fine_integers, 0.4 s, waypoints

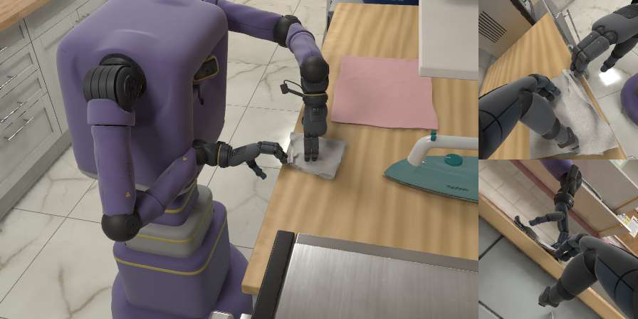R 403 -106 889, 75 7 -66, 66 7 75, 70, tips 16 -3 106, 26 83 107, 7 83 107. L 491 -39 927, -5 24 -97, -26 93 24, 75, tips 17 5 106, 26 -85 107, 7 -85 107. Camera 656 -1144 1730, -25 76 -61, 96 27 -6
40322,-10561,88919,16457,18118,8095,6974,1622,-279,10578,2632,8254,10657,718,8254,10657,49124,-3858,92705,4162,-30676,-3819,7492,1653,515,10566,2632,-8537,10670,718,-8537,10669

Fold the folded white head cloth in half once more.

40882,-10429,89319,16467,18172,8116,6955,1636,-206,10551,2632,8240,10683,718,8270,10687,49055,-3882,92496,4052,-30712,-3930,7497,1653,491,10615,2632,-8633,10615,718,-8597,10660
